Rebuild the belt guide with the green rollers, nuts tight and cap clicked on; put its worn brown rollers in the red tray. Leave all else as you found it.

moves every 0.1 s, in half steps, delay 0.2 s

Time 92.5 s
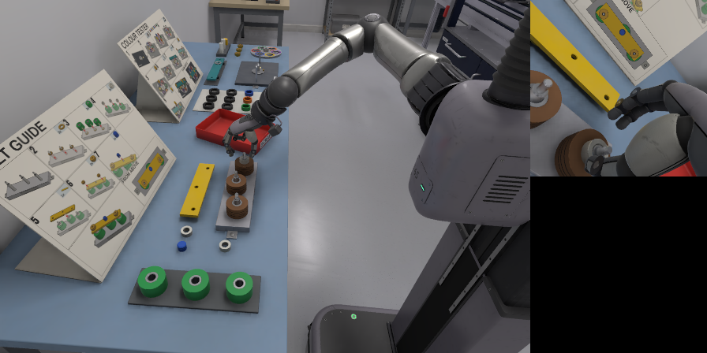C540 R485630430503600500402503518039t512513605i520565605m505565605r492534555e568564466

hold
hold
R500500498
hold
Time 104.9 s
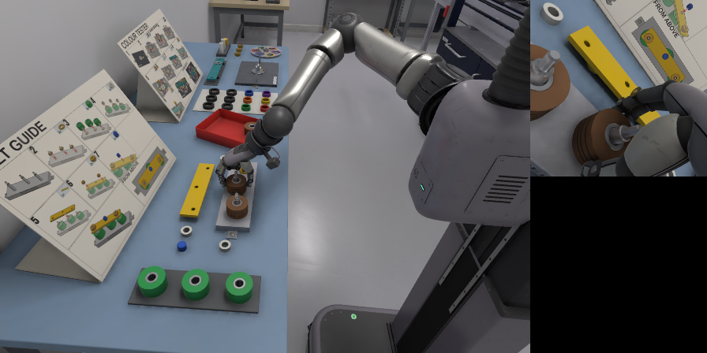C540 R481638411504600500400504509048t513508605i520568606m505568606r492534555e550561458

R500444498t501521497i499491499m500490498e519484508
R500424498t501522496i499488499m500487497r500500498e523480508
R500408504r500500498
R501408532502504500500r500500498
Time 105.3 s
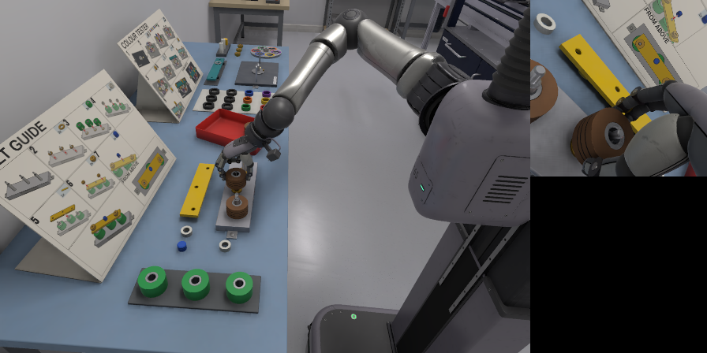C540 R481630411503600500400503509045t513511605i520568605m505568605r492534552e553558459

R502424564502510500500r500500498
R503454595500516500500
R503480613500520500500r500500498
R503500621500522500500
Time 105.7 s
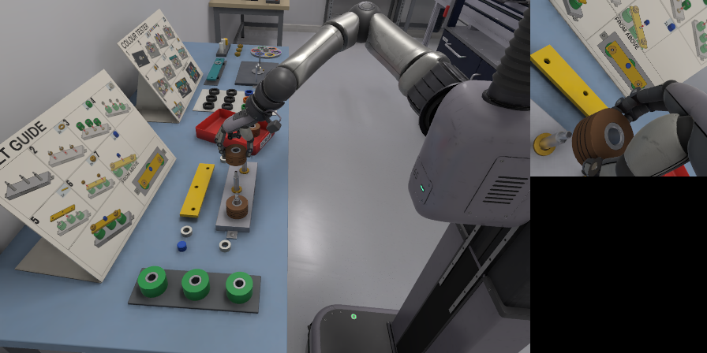C540 R482617420503600500401503514044t513510605i520567606m505567605r492534550e562556463

R502508623500522500500
R505514621500522500500r500501499
R505520619502522500500
R503532617502520500500
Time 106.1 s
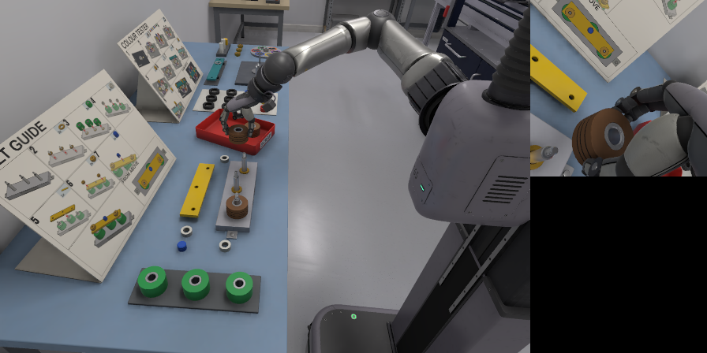C540 R483618442503600499404503527044t513510605i520567606m505567605r492534548e573562467

R501542613502520500500
R502558605500518500500t500522496r500501499
R501570593502518500500
R502578564
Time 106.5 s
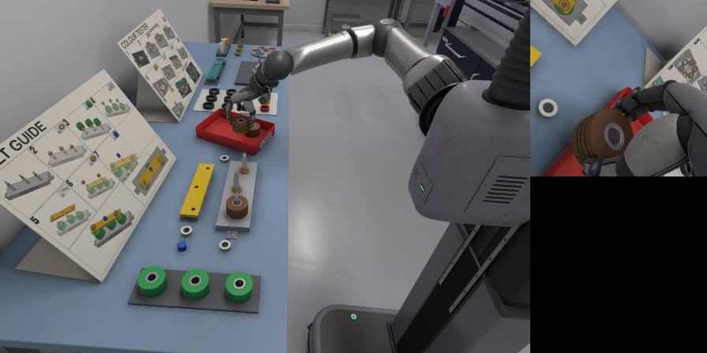C540 R483625462503600499408503538044t513510605i520567606m505567605r492535548e578567468

R501578534502506500500
R503566510
R502550502t502521496i498490498m500488497
R502532498
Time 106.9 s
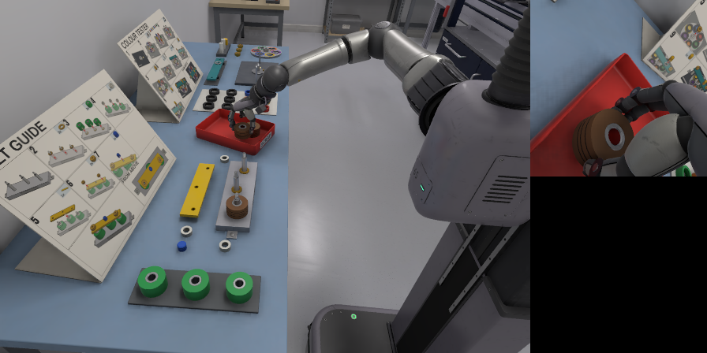C540 R484639471503600499410503543044t512510605i520567606m505567605r492536547e575568468

R502520498
R502510498
Rt502523496
hold
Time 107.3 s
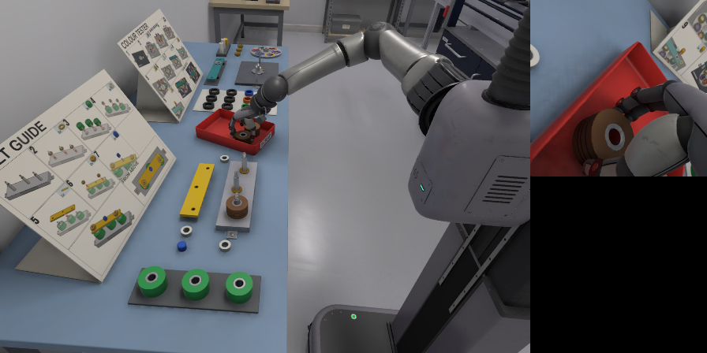C540 R484644471503600499410503543044t513510604i520567605m505567605r492536547e574568468

hold
Rt501512499i500495500m500494499
R500496498t499500500i500499500m500499500
Rt500498500i500501500m500501500
R500494498t500498500i500503500m500503500
R501476494t500497500i500504500m500504500
R501456488t500493500i500508500m500508500r500499502
R501438466500496500500i500508500m500508500r500499504
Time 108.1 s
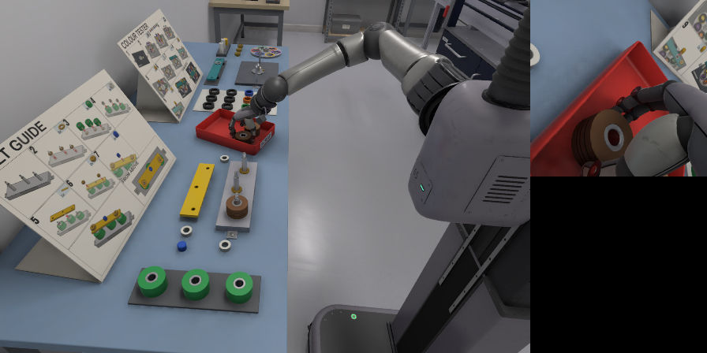C540 R484642471503600499410503543051t513507605i520570605m505570605r492536547e574568468

R504430442500490500500r500498506
R502434412500486500500i500502500r500499505
R502444392500482500500t500498500i500502500m500503500r500500504e496494500
R500458377500480500500i500502500r500500503
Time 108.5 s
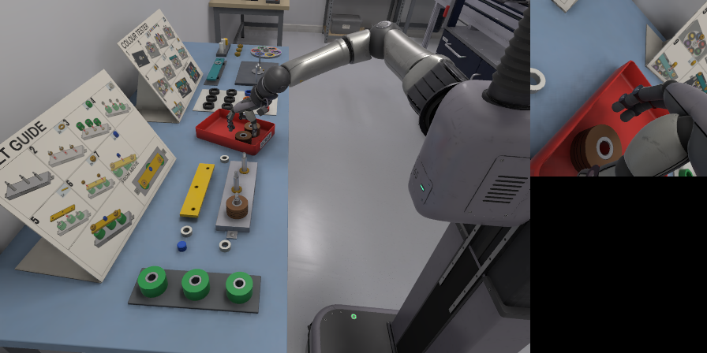C540 R484631463503600499408503539064t512501605i520578605m505578605r492534552e577567468

R498468369500478500500
R499474365500478500500
R499480363500478500500
R499486365500480500500
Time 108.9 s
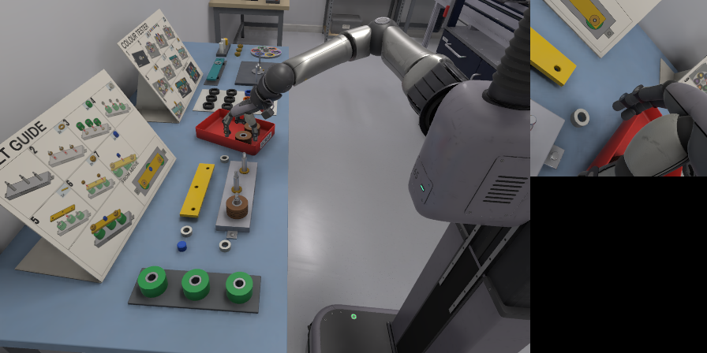C540 R483625441503600500404502527068t512499605i520579605m505580606r492534555e572564467

R498492369500478500500
R500500369498478500500e423474463
R503508368498478500500e420478456
R505520368498480500500e414486450
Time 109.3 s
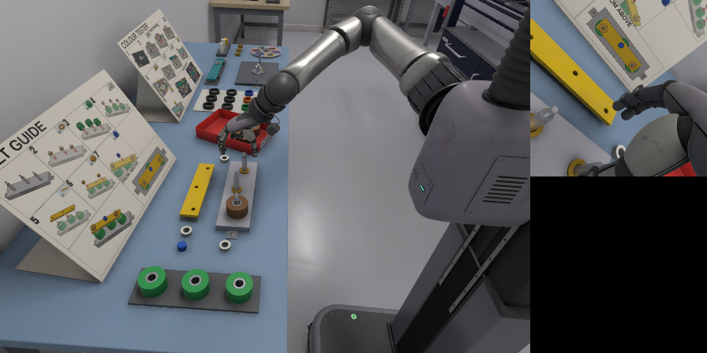C540 R483623417503600501401502514068t512499605i520579605m505580605r492534555e559557462

R504526372500480500500e413490442
R504540394500482500500
R502548420500486500500
R502552456
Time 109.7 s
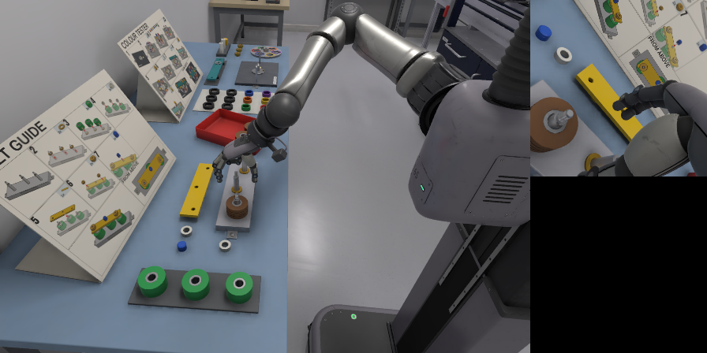C540 R483628395503600501400503502068t512499605i520579605m505580605r492534555e544555452

R502548480
R502538496
R502526500
R502514500
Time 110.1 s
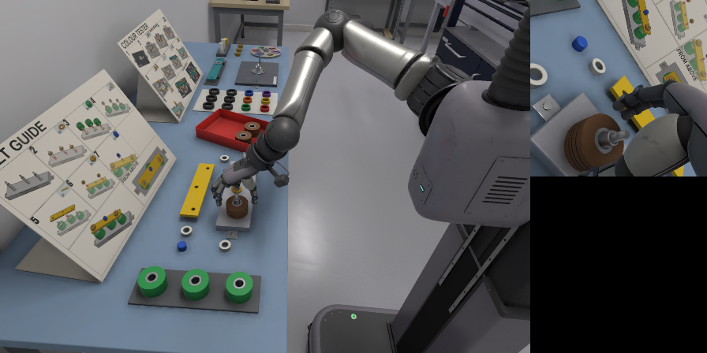C540 R483637390503600501400503499068t512499605i520579605m505580605r492534555e538558448

hold
hold
hold
Rt500504500i500496500m500496500
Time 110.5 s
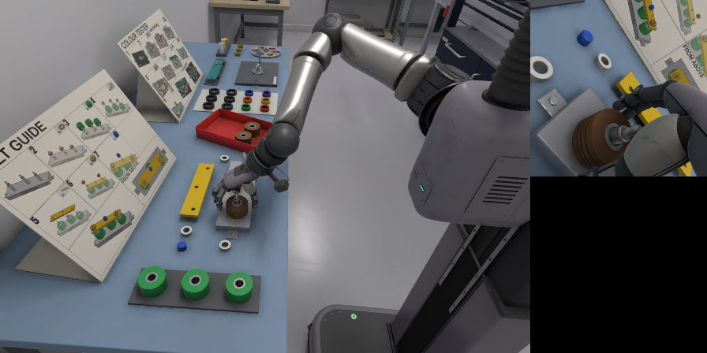C540 R483639390503600501400503499068t512499605i520579605m505580605r492534555e538559448

R500500498t500511500i500488500m500488500
Rt500511500
Rt500510500i500491500m500490500
R500498498t500505500i500498500m500498500
R500496498t501512499i499495500m500496499r500500498
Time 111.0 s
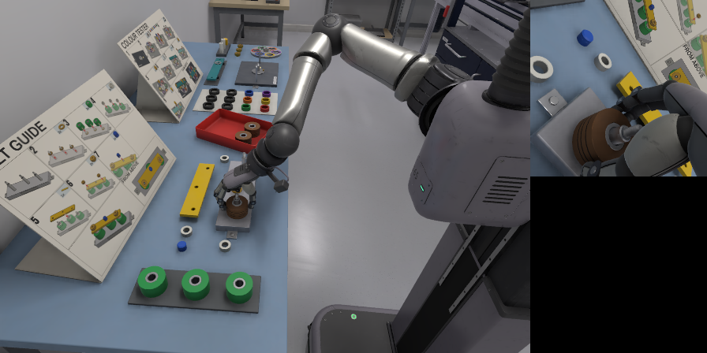C540 R483639390503600501400503499048t512508605i520569605m505569606r492534555e538559448

R500488500t502521497i499491499m500492498
R500478500m500491498r500500497
R500458500t501522496i499488498m500488497
R500440498t501522496i499488498r500500498
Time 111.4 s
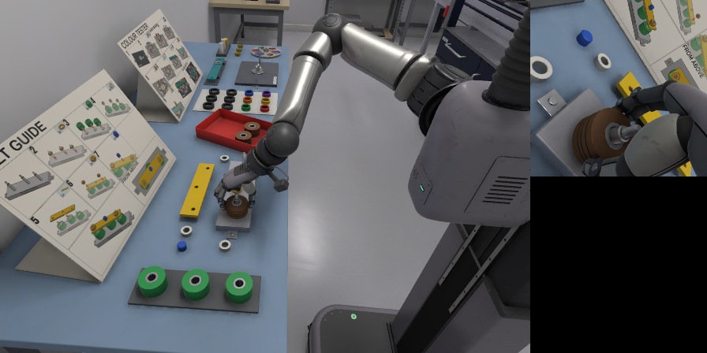C540 R483637390503600501400503499045t513511605i520568606m505568605r492534553e538559448

R500418498r500500498e525464512
R500402504m500490498r500500498e533460515
R495402528500504500500e547466529
R492416560500508500500r500500498
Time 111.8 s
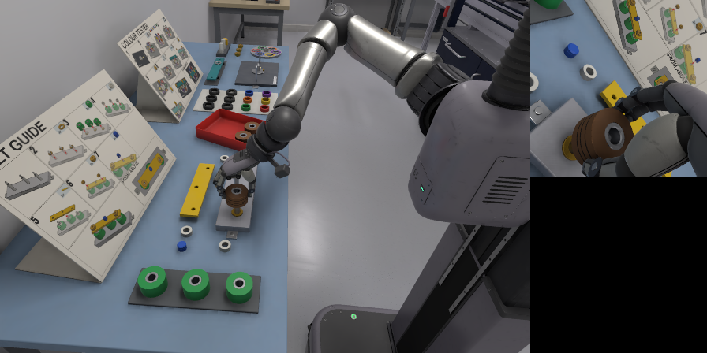C540 R483625390503600501400503499044t513510605i520567605m505567605r492534551e542553450

R487448593500512500500
R483478617500516500500
R480504629500518500500r500501498
R480516631500518500500
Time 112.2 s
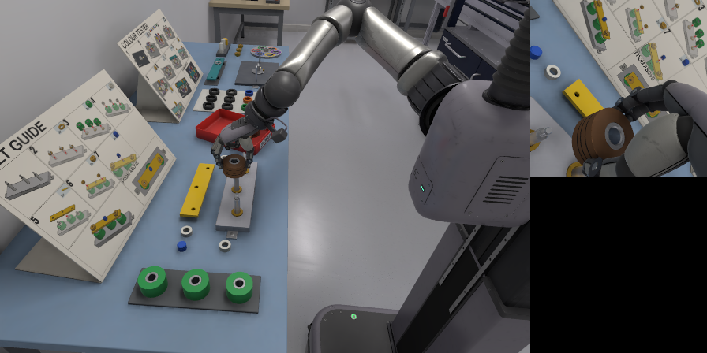C540 R481614405503600500400503506044t513510605i520567605m505567605r492534549e553551457

R482522629502518500500
R480524627502518500500
R480526627502520500500r499501500e534534519
R478528626500518500500e527530515
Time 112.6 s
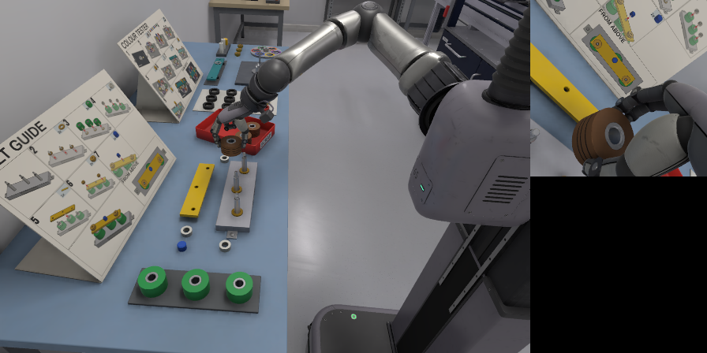C540 R478618428503600500401503516044t513510605i520567605m505567605r492535547e563557463

R480532627500518500500e523528512
R480536627500518500500
R482540627502518500500
R482542627502518500500
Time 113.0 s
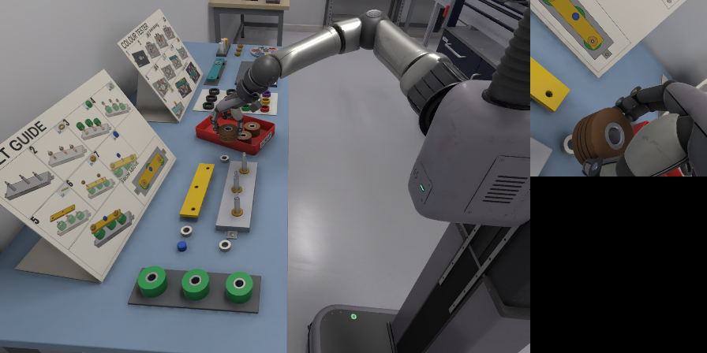C540 R474624451503600499404503527044t513510605i520567605m505567605r491536547e567562465

R482544625502518500500
R483550619502518500500
R484552601502514500500
R486550581502512502500
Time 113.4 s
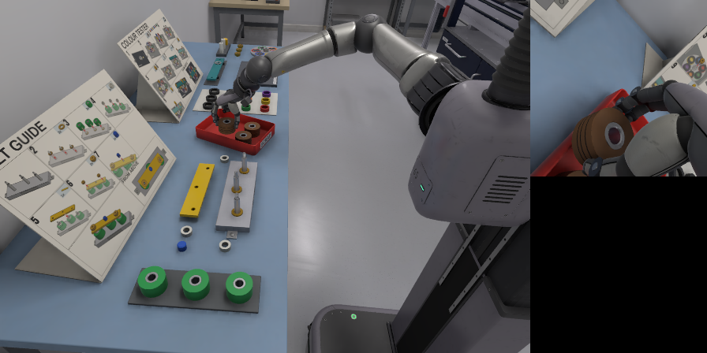C540 R471632473504600499407504538044t513510605i520567605m505567605r491536547e565564465

R491544557
R494538538500506502500
R496528520
R499518508
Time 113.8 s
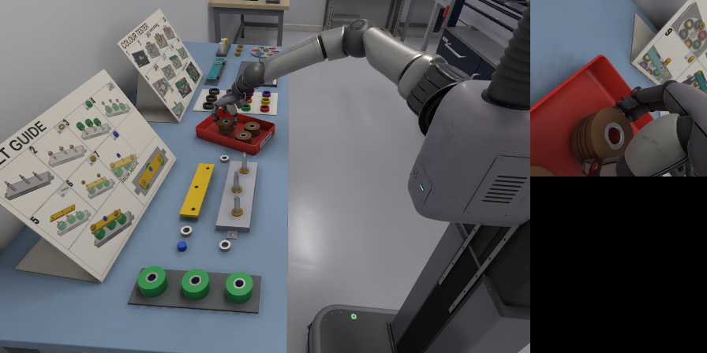C540 R469641485503600499410503543044t513510605i520567605m505567605r491536547e559566463

hold
hold
hold
Rt500517497i499491499m500492498
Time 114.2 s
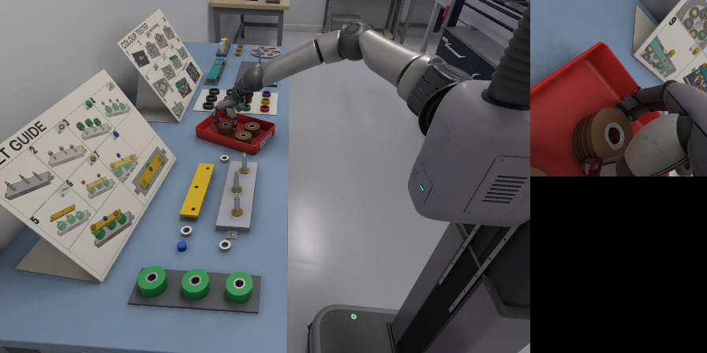C540 R469643487503600499410503543044t513510605i520567605m505567605r491536547e558567463

Rt500506500i500497500m500497500
R500496498t500499500i500501500m500501500
R500492498t500498500i500502500m500502500
R500472496t500497500i500504500m500503500
R501450492t500496500i500504500m500504500
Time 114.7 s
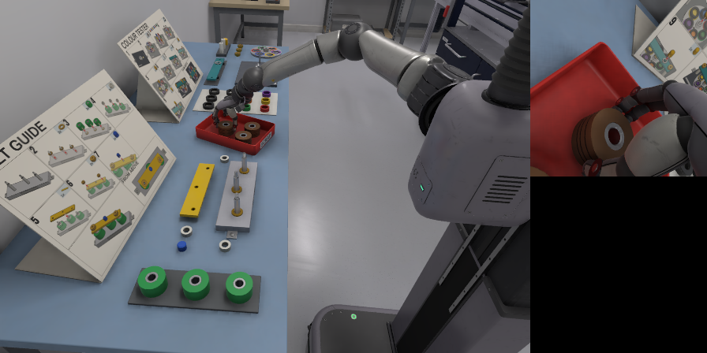C540 R469643487503600499410503543047t512508605i521568605m505568606r491536547e558567462

R505436466500496500500t500492500i500508500m500508500r500499503
R510434437500492500500t500494500r501498505
R515442401500488500500r501498506
R520454379500486498500r500499505e533494511
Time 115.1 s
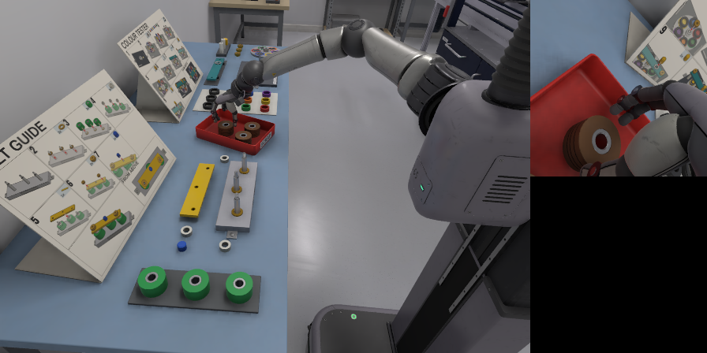C540 R469635484503600499409503542059t512503605i521575605m505574606r491535549e562564464

R519466367500484498500r500500503e520496506
R517476365500484500500t500498500i499502500m501503500
R517482365500482500500
R517484363500482500500r500500501
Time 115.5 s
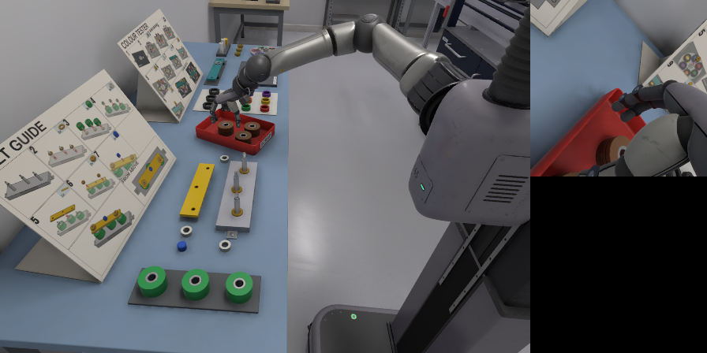C540 R472628463503600500406503534064t512500605i521578605m505577605r492534555e566563465

R519486363500482500500i500501500
R519486363500484500500
R519490365500484500500
R517492365500484500500
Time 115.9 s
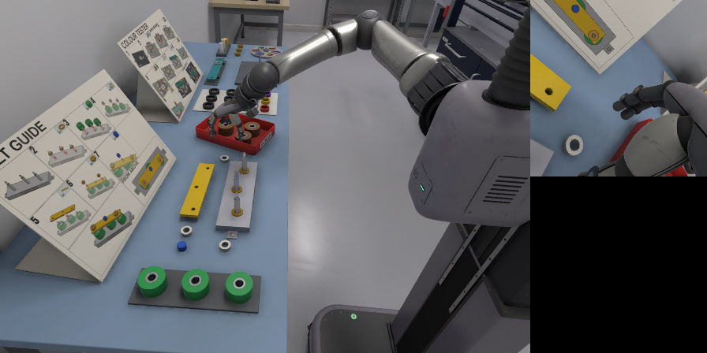C540 R474625440503600500403503524068t512499605i520580605m506580605r492534555e562559463

R517496365498482498500e445480469
R517496365498482498500e439480462
R519494365498482500500e436482456
R519494365500484500500e432482449
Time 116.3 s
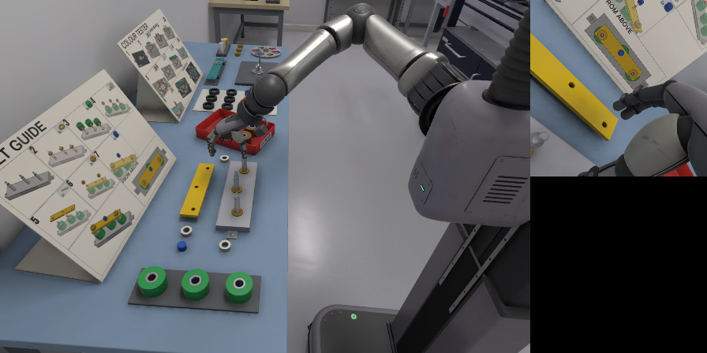C540 R477624416503600500401503514069t512499605i520580605m506580605r492534556e553555458

R521496363500484500500e429482439
R521498361500484500500
R519500361500482500500
R519504363500482500500
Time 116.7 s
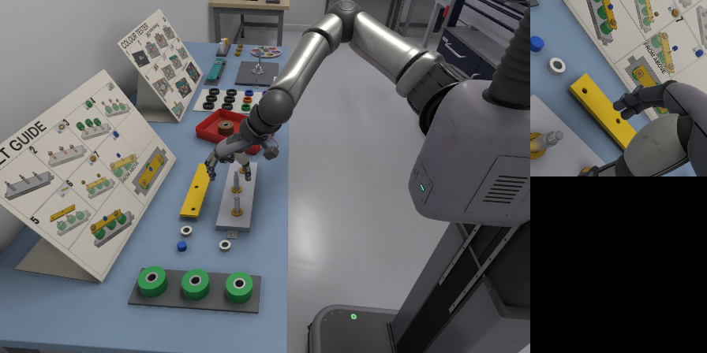C540 R480623392503600501400503505069t512499605i520580605m506580605r492534556e540552447

R519508365498482500500e436500414
R521510365498484500500e439508404
R521514363498484500500e443514400
R519520363500484500500e450514395
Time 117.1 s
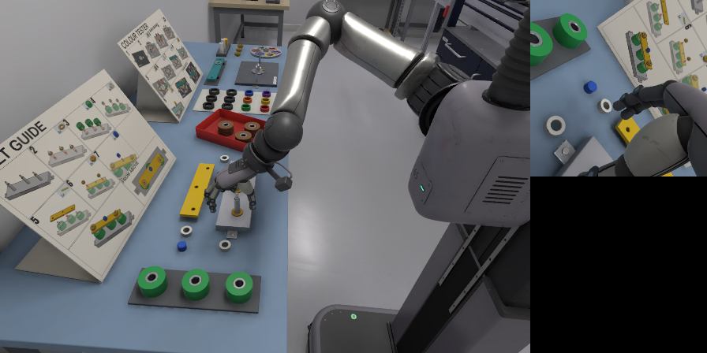C540 R483624368503600501400503494069t512499605i520580605m506580605r492534556e528551431

R516526373500484500500e458522396
R512532391500486502500e468526411
R509538429
R505544464
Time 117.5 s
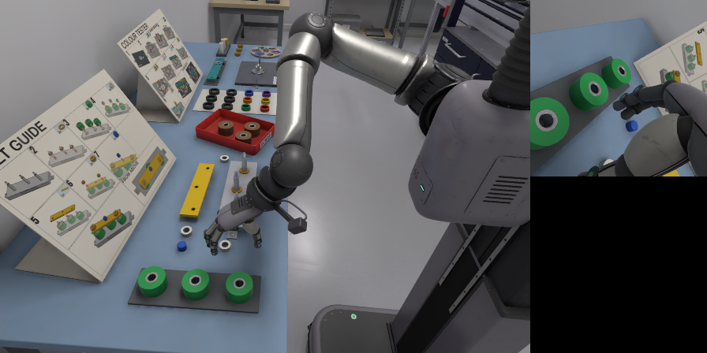C540 R485628345503600502401504485069t512499605i520580605m506580605r492534556e520554413

R501534490
hold
hold
hold
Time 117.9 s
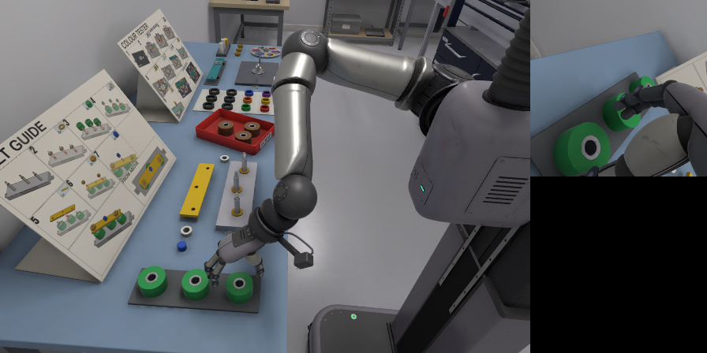C540 R486635338503600501402503482069t512499605i520580605m506580605r492534556e518558408

hold
hold
R502498502
hold
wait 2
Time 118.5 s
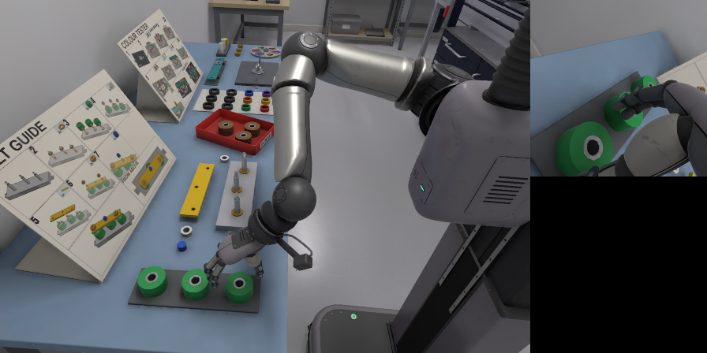C540 R486635339502600501402503482069t512499605i520580605m506580605r492534556e518558409

hold
R504518502
R506536505
R506542503
R504534500t500503500i500496500m500496500
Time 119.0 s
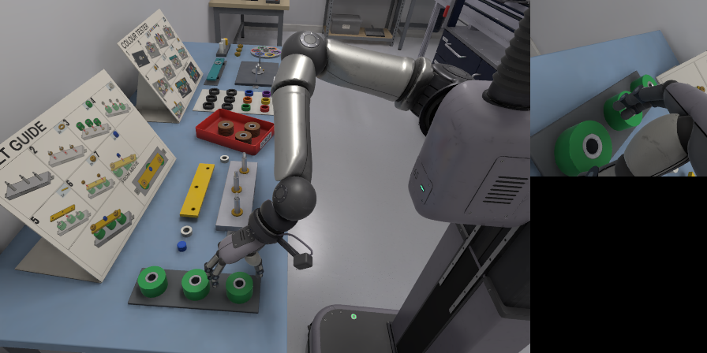C540 R486637339502600501402503482069t512499605i520580605m506580605r492534556e518559408

R502520500t500511500i500488500m500488500
R502510500
Rt500510500i500490500m500490500
R502500498t500502500
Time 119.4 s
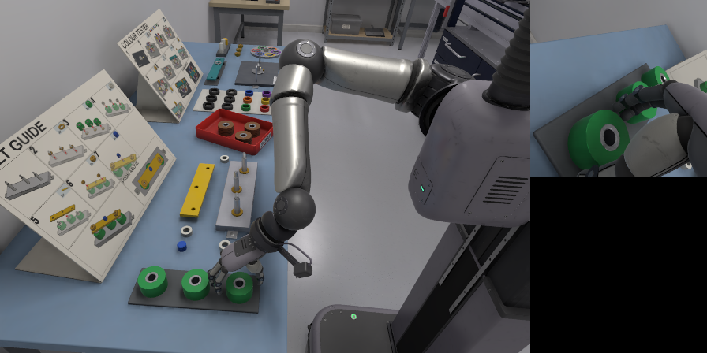C540 R487642340502600501402503482055t512505605i520572606m506573606r492534556e518562408

Rt500501500i500499500m500498500
R502498498t501511499i500496499m499495498r500500498
R502492498t502520497i499492499m499492498
R500482498t502522497i499490499m500491498r500500497
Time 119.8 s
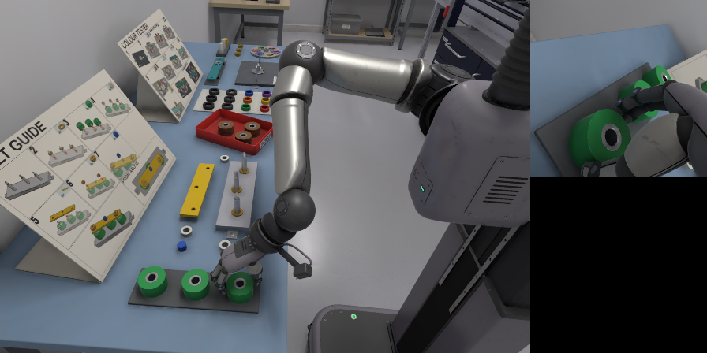C540 R487643340502600501402503482048t512507605i520568606m506568606r492534556e518562408

R500464502t501523496i499487499m500489498
R499450510i499487498m500488497r500500498e508474523
R499440532500502500500i499487498r500500498
R497436556500506500500r500500498
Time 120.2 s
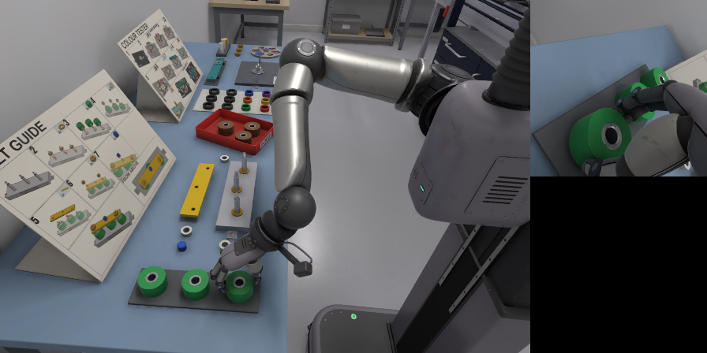C540 R487639340502600501402503482044t512510605i520567606m505567605r492534553e518559409

R492438582500508500500
R490444602500510500500r500500498
R489454613500512498500e549472599
R491460620500512498500e557482602
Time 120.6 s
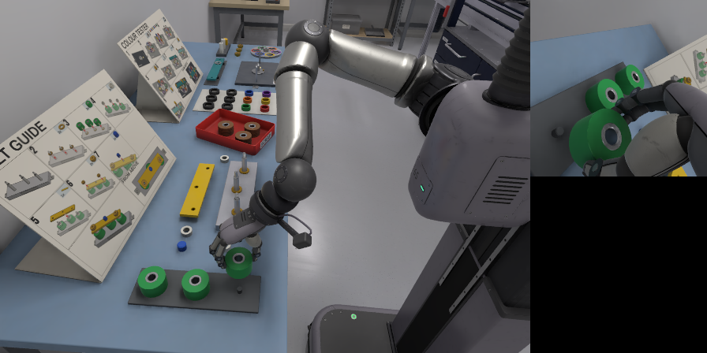C540 R485628350502600501401502485044t512510605i520567605m505566605r492534550e523552421

R492468622502512500500t502522496r500501498e563490600
R495476620502512500500
R496484610500512500500
R495490596500510500500
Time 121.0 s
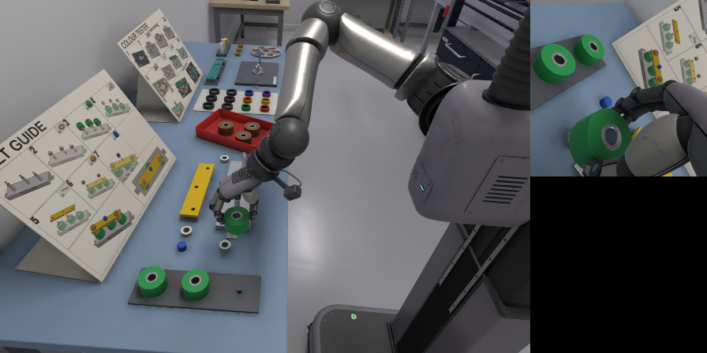C540 R484622372503600501400503492044t512510605i520567605m505566605r492534548e534549439

R497498574500508500500r500501499
R497504552
R499506528
R499502510502502500500
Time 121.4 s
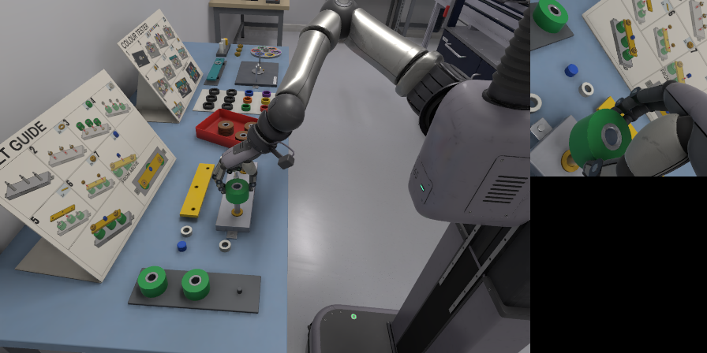C540 R483621388503600500400503498044t512510605i520567605m505566605r492535547e543550449

hold
hold
Rt502521496m500490498r500501500
hold
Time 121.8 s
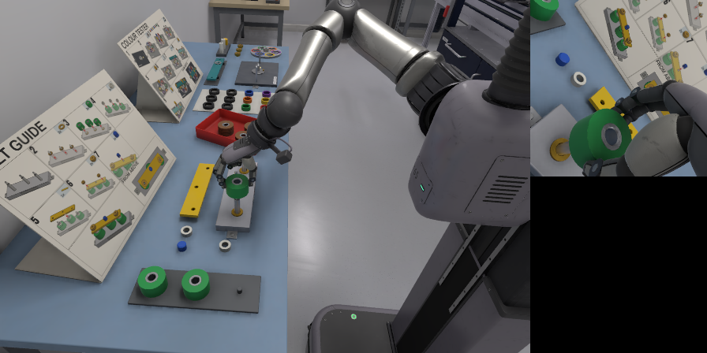C540 R483622391503600501400503499044t512510605i520567605m505566605r492536547e543551450

hold
hold
Rt502520497i498489498
R502498496t502519497m500491498
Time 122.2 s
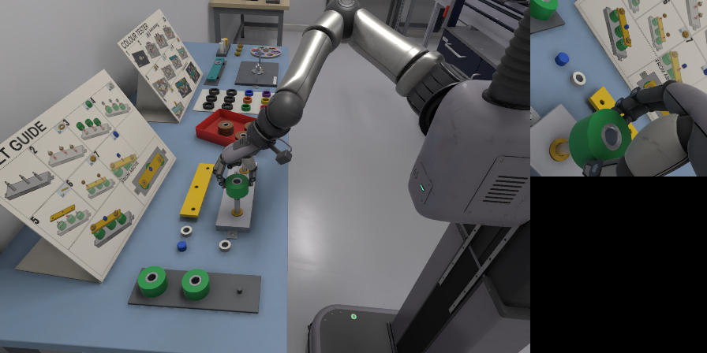C540 R483622391503600501400503499044t512509604i520567605m505566605r492536547e543551450

Ri499490498
hold
hold
R498502498
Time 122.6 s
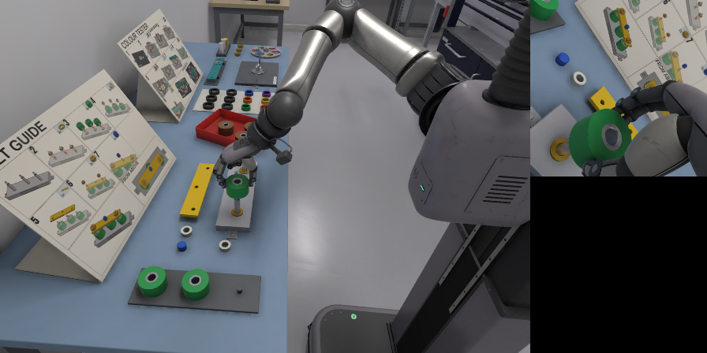C540 R483622391503600501400503499044t512509604i520567605m505566605r492536547e543551450

R496508498
R496516498t502521497i498489499
R498522496
R500530496
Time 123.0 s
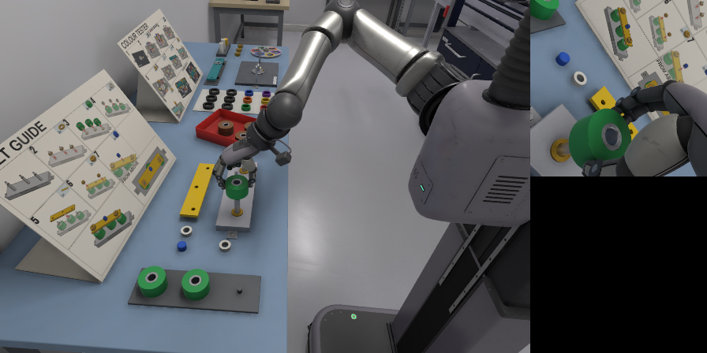C540 R483623391503600501400503499044t512509604i520567605m505566605r492536547e543551449

R502536496
R502542498e488528499
R502548498
R500546498
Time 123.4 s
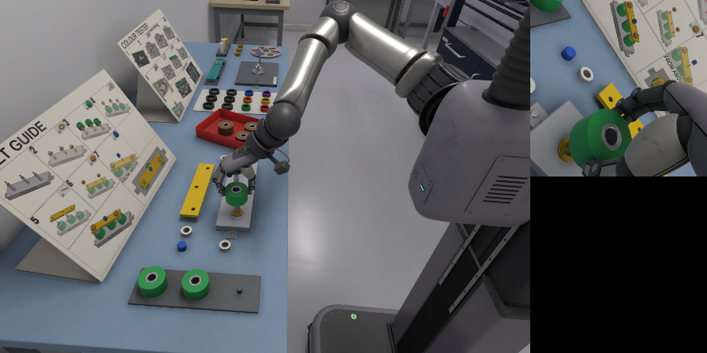C540 R483629390503600501400503499044t513509604i519567605m505566605r492537547e541554449

R500540498
R500528498
R500518498
hold
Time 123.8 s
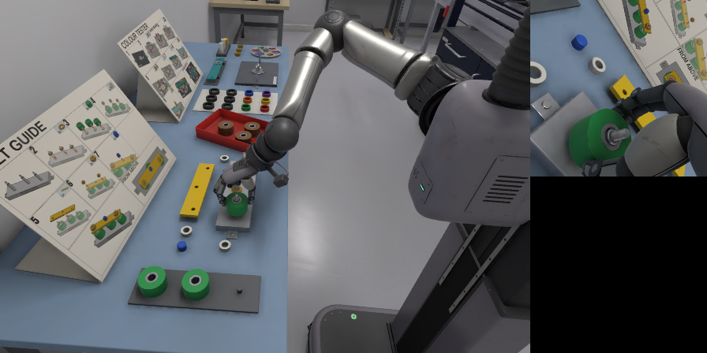C540 R483637390503600501400503499044t512509604i519567605m505566605r492537547e538558448

hold
hold
Rt501516498i499492499m500493499
Rt500505500i500497500m500498500
R500496498t500499500i500501500m500501500
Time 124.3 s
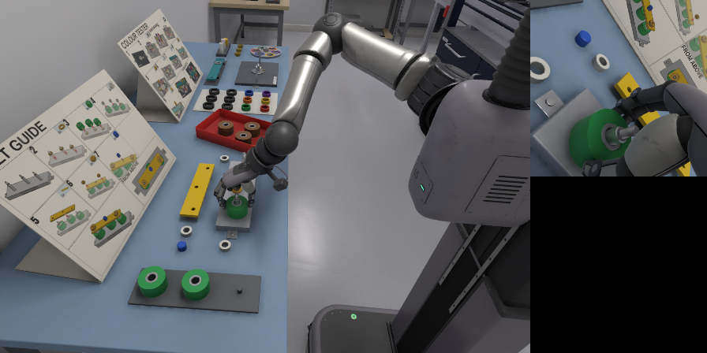C540 R482638390503600501400503499044t512509604i519567605m505566605r492537547e538559448

R502492498t500498500i500502500m500502500
R502474496t500497500i500504500m500503500
R501454492t500496500i500504500m500504500
R494436477500498500500t500493500i500509500m500509500r500499504
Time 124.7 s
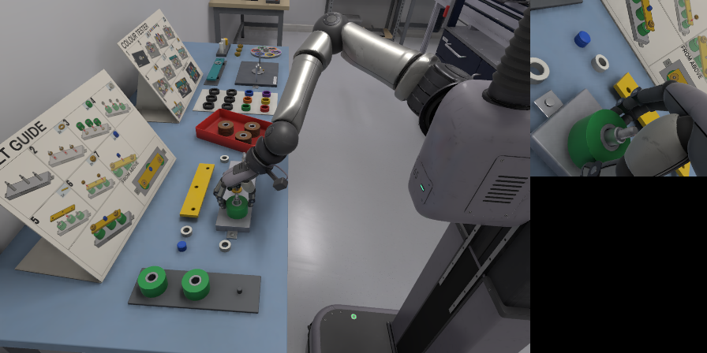C540 R482637390503600501400503499050t512506605i519569606m505568606r492537547e538558448

R488434457500496500500t500498500i500505500m500506500r500497505
R475452425500492498500t500495500i500507500m500508500r500498505e464476452
R466476396500490500500r500499504
R461498378500488500500r500500504
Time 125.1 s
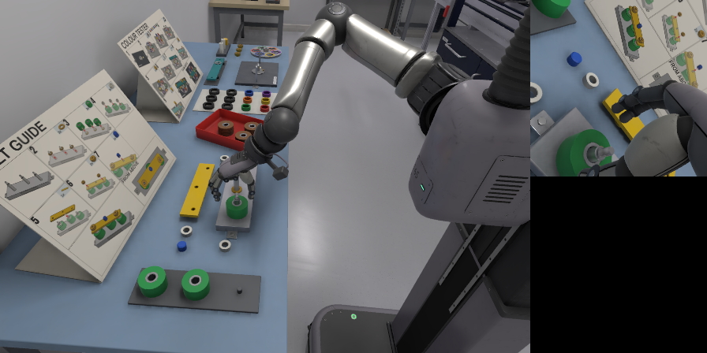C540 R480626384503600501400503497062t512502605i520577606m505576606r492534551e537552444

R460510370500486500500
R460516372500486500500
R459522378500486500500e448530397
R463528386500488502500
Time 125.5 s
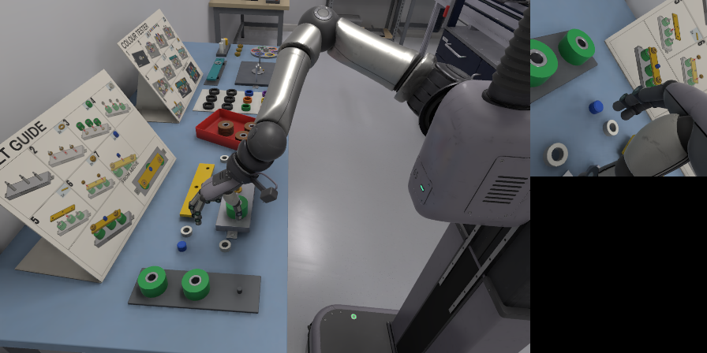C540 R473627362503600501401503489069t512498605i520580606m505580606r492534555e525553426

R465534398500490502500
R475534421500492502500
R483532446
R491522473
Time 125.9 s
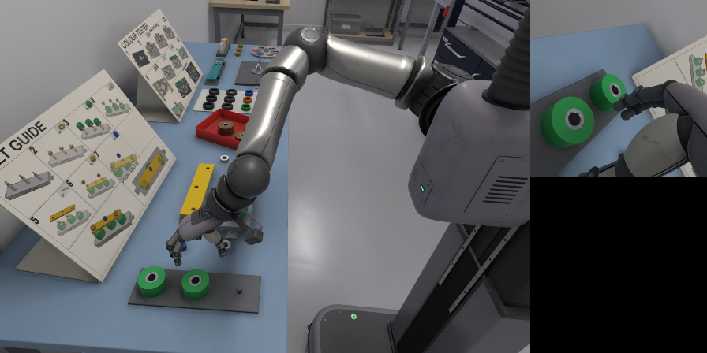C540 R466633344503600502402504483069t512498605i520580606m505580606r492534555e519559410

hold
hold
hold
hold
